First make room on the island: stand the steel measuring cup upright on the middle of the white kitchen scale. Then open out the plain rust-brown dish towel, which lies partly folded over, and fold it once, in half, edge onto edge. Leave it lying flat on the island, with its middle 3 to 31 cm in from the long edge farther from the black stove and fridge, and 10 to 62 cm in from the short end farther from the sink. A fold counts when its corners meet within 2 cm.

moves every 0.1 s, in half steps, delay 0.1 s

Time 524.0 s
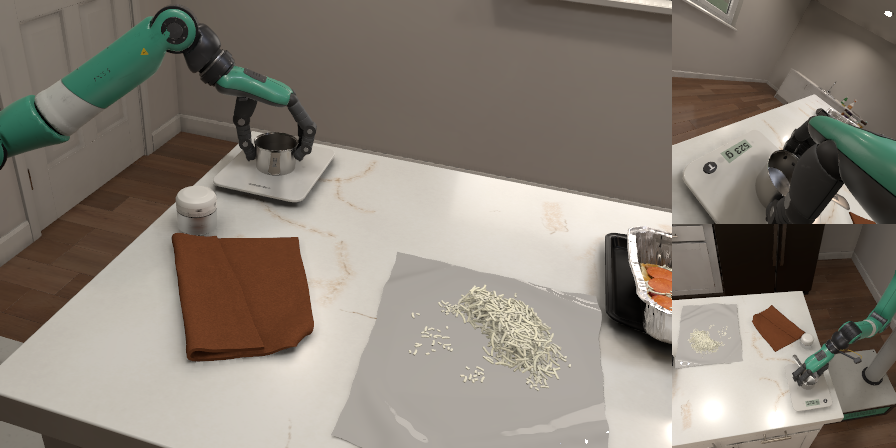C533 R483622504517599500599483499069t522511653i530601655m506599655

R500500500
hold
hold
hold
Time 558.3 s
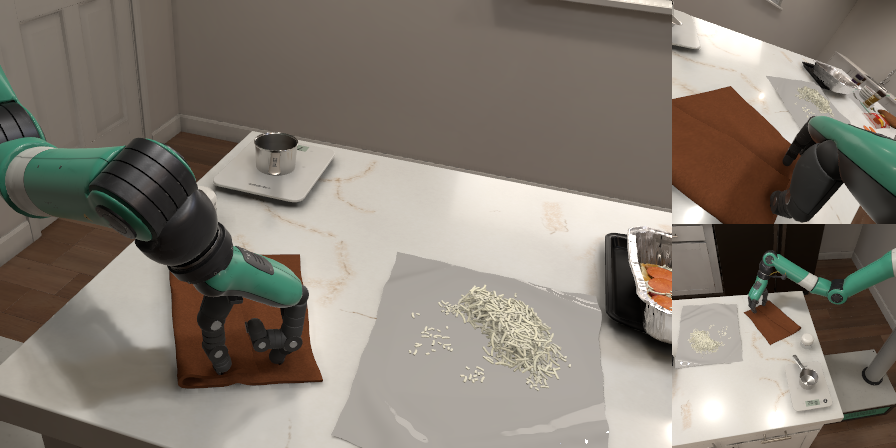C533 R486630381491599496593510536027t521525653i522591655m509554593

R510500503
R511500503
R511500503
R510500503i499502500
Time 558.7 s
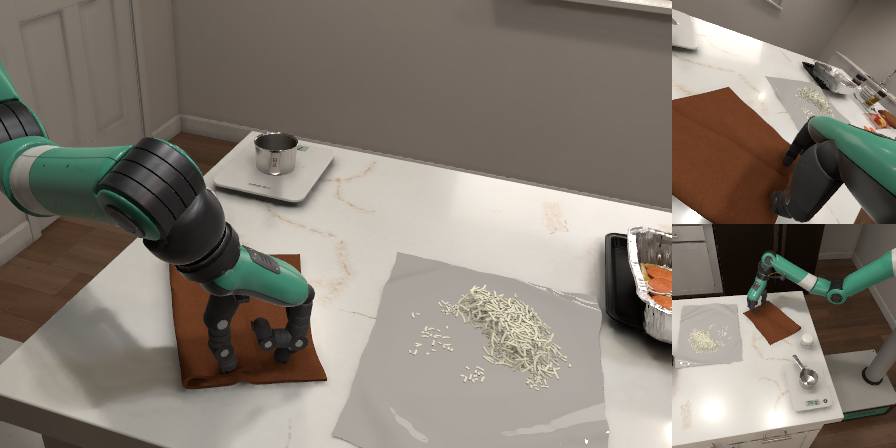C533 R488630381490599496593510536027t521525653i522590655m509554593

hold
hold
hold
R500496500501500498500t500496500i499506500
R496494499502500494500
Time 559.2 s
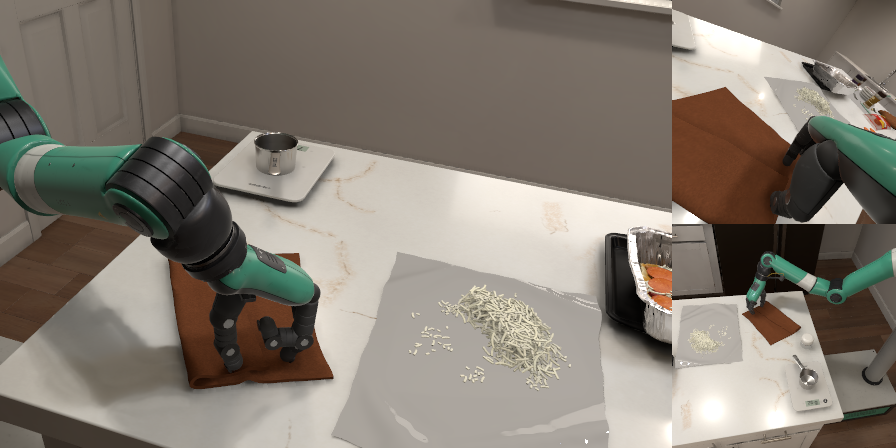C533 R489629382491600496593510536029t521524653i522593655m509554593

R491494495504500487500i499506500
R487496494508500479500i500501500
R489500497506500485500i500498500
hold
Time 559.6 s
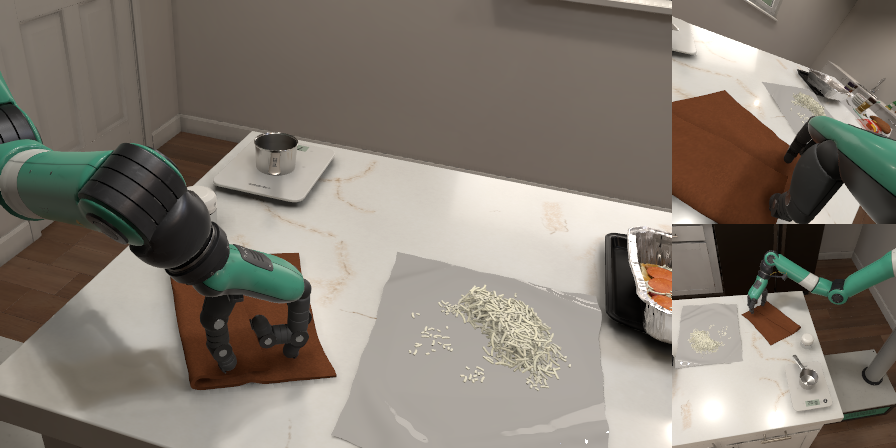C533 R487629381501600500593499536034t521521653i521597655m509554593

hold
Ri500499500
Rt500502500i500497500
R496504499t500504500i501495500
R493508496t500504500i501495500
